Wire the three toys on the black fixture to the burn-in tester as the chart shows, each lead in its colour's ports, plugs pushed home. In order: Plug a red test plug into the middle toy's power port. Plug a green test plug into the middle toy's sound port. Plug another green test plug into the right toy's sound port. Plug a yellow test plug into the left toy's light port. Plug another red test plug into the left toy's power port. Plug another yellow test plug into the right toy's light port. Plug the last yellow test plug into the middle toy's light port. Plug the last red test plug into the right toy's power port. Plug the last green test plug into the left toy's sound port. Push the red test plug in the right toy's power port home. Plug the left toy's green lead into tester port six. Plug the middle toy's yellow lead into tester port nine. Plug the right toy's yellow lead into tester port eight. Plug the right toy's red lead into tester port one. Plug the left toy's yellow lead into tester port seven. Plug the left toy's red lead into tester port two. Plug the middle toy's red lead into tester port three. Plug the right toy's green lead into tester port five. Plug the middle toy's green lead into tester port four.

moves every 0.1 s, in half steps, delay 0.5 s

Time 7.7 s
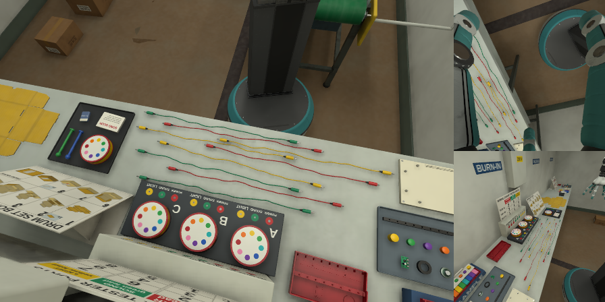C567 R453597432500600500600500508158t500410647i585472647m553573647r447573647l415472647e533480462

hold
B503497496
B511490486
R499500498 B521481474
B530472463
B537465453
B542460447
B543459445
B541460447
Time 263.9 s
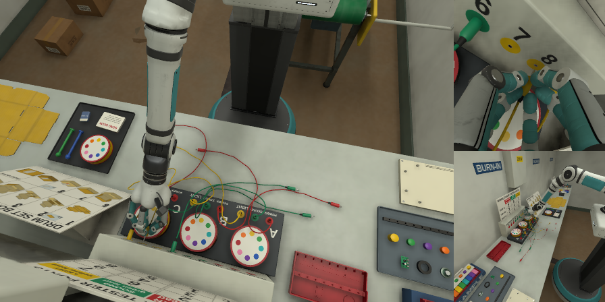C567 R434671263474562426411514543016t500484647i515496647m509513647r491514647l485494646e475553362

Rl507515493
Rr497483493
hold
hold
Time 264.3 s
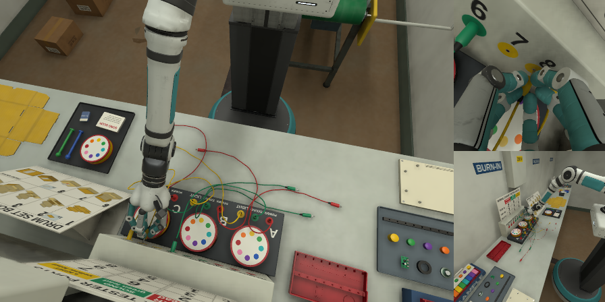C567 R434670261474562426411514543016t500484647i515496647m509513647r491514647l485494647e475554361

R494500491
R494500491498500501500
R494500490494498502500
R494500490492498501500
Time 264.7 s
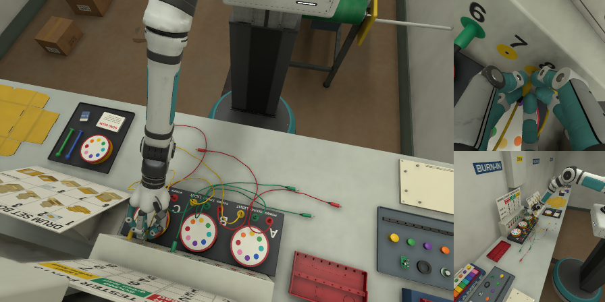C567 R434671260474562426411514543016t500484647i515496647m509513647r491514647l484494647e475555361

R494500490486498502500l508516493
R494504491480498504500r497482493
R495504493478498505500
R494502491481496506500
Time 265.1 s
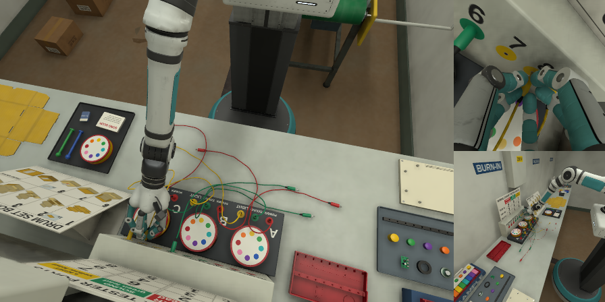C567 R434670260474561425411514543016t500484647i515496647m509513647r491514647l484494647e475554361

R494502490486498503500
R494502490
Rr498481492l510516492
hold
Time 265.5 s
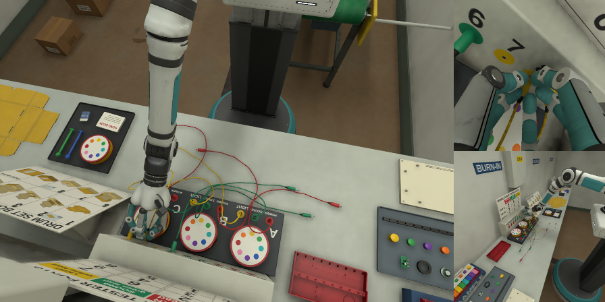C567 R434670260474552419410516540016t500484647i515495647m509513647r490514647l484494647e475556361

Rt500499500i502499500m501502500r498482492l509516492
R495504493496498502500t500495500i505498500m503505500r496485492l505515493
R496508495493498503500t500492500i508497500m505507500r493489492l501513493
R497512497489498505500t500492500i508497500m505507500r491491493l498513493
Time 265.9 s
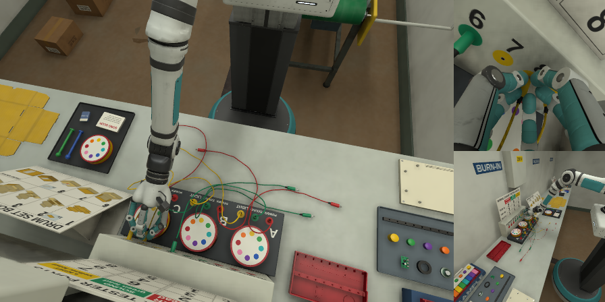C567 R434670260473546415409518538017t500484647i515495647m509513647r490514647l483494647e474559361

R496516500487498505500r491492494l497512494
R496522502485498506500r491493495l497511495
R496526506484498504500t500499500r491493497l497511497
R497530508486498503500r491494499l496511499
R497534508493498503500r490495501l495511501
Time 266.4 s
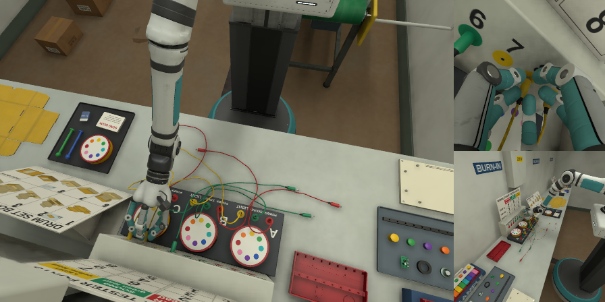C567 R434670259474543414409517537025t500478647i520494646m512517646r488515645l482495645e473560361

R496522502494500502500r495500503l495504503
R497506497r500504503l498497503
Rr502504503l499494503
Rr506506502l501492502
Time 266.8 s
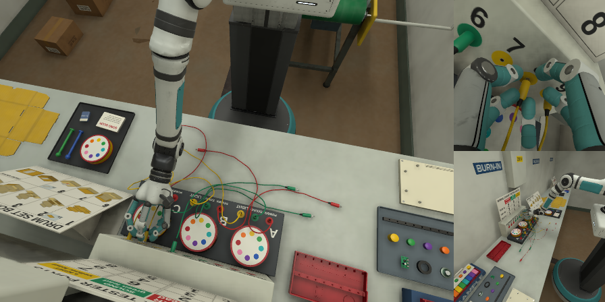C567 R434671260473531409407517533031t500474647i524492646m515521646r487516642l481494642e472566361

Rt500502500i499500500m499499500
Rt500505500i496502500m497496500r506500500l505497500
Rt500505500r504497500l506500500
Rt500506500i495502500m497496500r503496500
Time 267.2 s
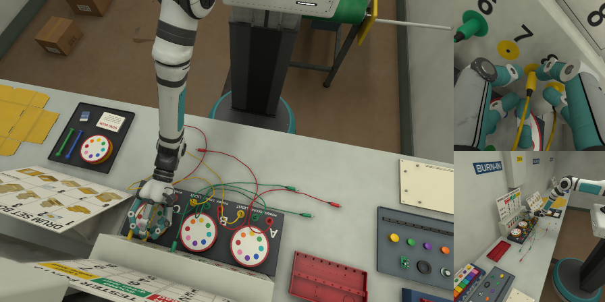C567 R434674261473528408407517532036t500474647i524492646m515521647r479516645l474500645e471570361

Rt500505500i495501500m497496500r503496500l505502500
Rt500505500i495501500m497496500r503496500l505502500
Rt500506500i495501500m497496500r503496500l505502500
Rt500506500i495502500m497495500r503495500l505502500
